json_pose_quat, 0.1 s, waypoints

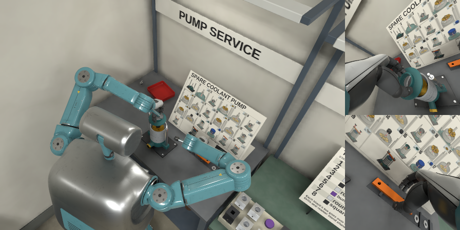R 509 -230 46, 0 0 -100, 96 -27 0, 42, tips 14 18 124, 24 75 125, 6 75 125. L 477 4 222, 0 0 -100, -99 -12 0, 40, tips 15 -18 124, 23 -73 125, 6 -73 125. Base. Camera -255 -453 1240, 58 30 -76, 48 -88 3
{"right": {"position": [0.509, -0.230, 0.046], "rotation": [0.001, 0.798, 0.603, 0.002], "gripper": 0.042, "thumb": [0.014, 0.018, 0.124], "index": [0.024, 0.075, 0.125], "middle": [0.006, 0.075, 0.125]}, "left": {"position": [0.477, 0.004, 0.222], "rotation": [0.001, 0.748, -0.664, -0.002], "gripper": 0.040, "thumb": [0.015, -0.018, 0.124], "index": [0.023, -0.073, 0.125], "middle": [0.006, -0.073, 0.125]}, "base": [0.000, 0.000, 0.000]}

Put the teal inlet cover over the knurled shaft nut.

{"right": {"position": [0.508, -0.229, 0.045], "thumb": [0.015, 0.018, 0.124], "middle": [0.006, 0.074, 0.125]}, "left": {"position": [0.478, 0.002, 0.194], "rotation": [0.000, 0.734, -0.680, -0.002], "gripper": 0.026, "thumb": [0.016, -0.034, 0.121], "index": [0.023, -0.066, 0.124], "middle": [0.006, -0.066, 0.123]}}
